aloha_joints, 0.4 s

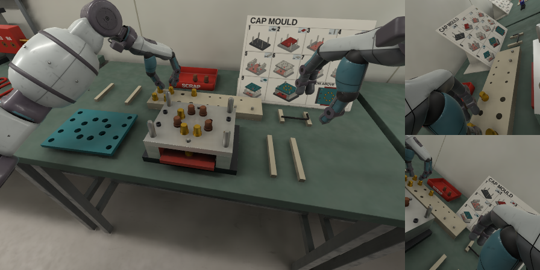R joints 134 71 -77 138 -110 79 -120, 605 -218 193, 12 2 -99, 98 15 12, 70, tips 22 13 153, 33 103 155, 9 103 154. L joints 96 39 -39 92 79 -77 -19, 849 169 93, 8 -10 -99, -55 82 -13, 21, tips 22 -37 153, 33 -79 154, 9 -78 154. Torso joints 280. Base. Camera 259 5 412, 71 4 -70, 6 -100 0
[1.674, 0.686, -0.676, 1.599, 1.381, -1.346, -0.334, 0.17, 0.022, -0.037, 0.153, 0.033, -0.079, 0.154, 0.009, -0.078, 0.154, 2.347, 1.239, -1.350, 2.413, -1.927, 1.377, -2.086, 0.59, 0.022, 0.013, 0.153, 0.033, 0.103, 0.155, 0.009, 0.103, 0.154, 0.280, 0.000, 0.000, 0.000]

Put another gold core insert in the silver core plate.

[1.627, 0.728, -0.675, 1.649, 1.399, -1.324, -0.329, 0.17, 0.022, -0.037, 0.153, 0.033, -0.079, 0.154, 0.009, -0.078, 0.154, 2.347, 1.239, -1.351, 2.414, -1.928, 1.378, -2.086, 0.59, 0.022, 0.013, 0.153, 0.033, 0.104, 0.155, 0.009, 0.104, 0.154, 0.281, 0.000, 0.000, 0.000]
